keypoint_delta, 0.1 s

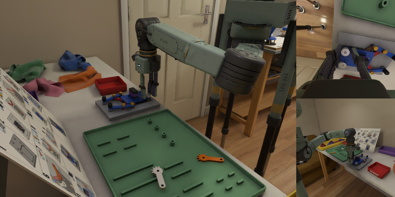R 2 383 808, 0 100 0, -75 0 -66, 33. Camera 436, 0 45 89, 100 -1 0

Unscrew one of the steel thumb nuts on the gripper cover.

R501500501511500476487500523
